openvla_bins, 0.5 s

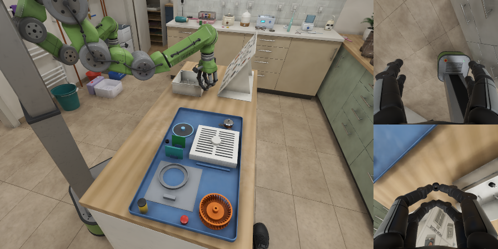R 107 -200 988, 8 71 70, -68 -48 56, 10, tips 18 -12 146, 18 14 147, -18 6 146, -18 -5 146. L -449 -382 1267, -1 77 64, 65 49 -57, 126, tips 18 74 147, 18 -74 147, -18 -74 147, -18 74 147. Base. Camera 581, 1 -77 -64

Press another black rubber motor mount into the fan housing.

101 86 185 128 73 83 0 128 128 128 128 128 128 128 128 128 128 128 128 128 128 128 128 128 128 255 128 128 128 128 128 128 128 128 128 128 128 128 128 128 128
